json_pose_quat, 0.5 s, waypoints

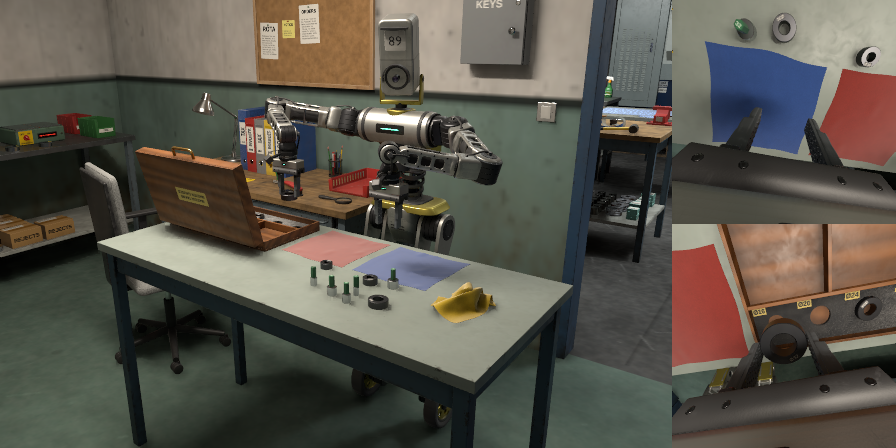R 359 -262 150, 0 0 -100, 6 -100 0, 59. L 446 224 152, 0 0 -100, -5 -100 0, 59. Base. Camera 1841 1161 680, -74 -60 -30, -63 78 -1
{"right": {"position": [0.359, -0.262, 0.150], "rotation": [0.001, -1.000, -0.029, 0.000], "gripper": 0.059}, "left": {"position": [0.446, 0.224, 0.152], "rotation": [0.002, -1.000, 0.023, 0.000], "gripper": 0.059}, "base": [0.000, 0.000, 0.000]}

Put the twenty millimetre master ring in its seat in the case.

{"right": {"position": [0.354, -0.454, 0.152], "rotation": [0.000, -0.988, 0.157, 0.002], "gripper": 0.049}, "left": {"position": [0.518, 0.236, 0.145], "rotation": [0.000, -0.994, 0.111, 0.001]}}
